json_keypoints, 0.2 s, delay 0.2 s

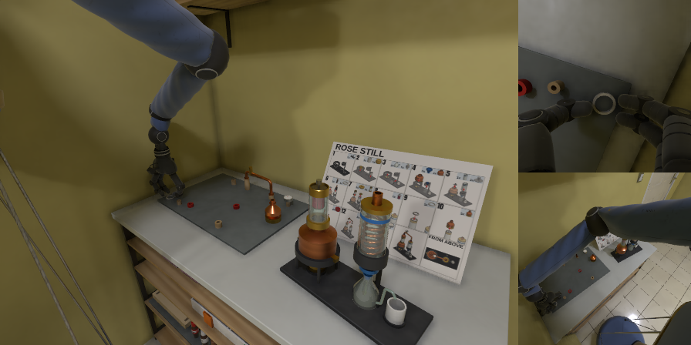R 614 235 23, 0 1 -100, -21 98 1, 36, tips 0 -30 158, 15 29 160, -15 29 160. Base. Camera 102 -747 535, 68 62 -38, 65 -75 -5
{"arm": {"points": [614.6, 233.4, 142.8, 620.0, 207.3, 22.4, 608.3, 262.3, 23.1], "thumb": [0.0, -29.7, 158.0], "index": [15.2, 29.1, 159.8], "middle": [-15.2, 28.9, 159.9]}, "base": [0.0, 0.0, 0.000]}

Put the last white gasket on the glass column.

{"arm": {"points": [614.6, 232.8, 140.0, 620.3, 206.0, 19.7, 608.2, 262.7, 20.4], "thumb": [0.0, -31.4, 158.5], "index": [15.2, 29.7, 160.1], "middle": [-15.2, 29.5, 160.2]}}
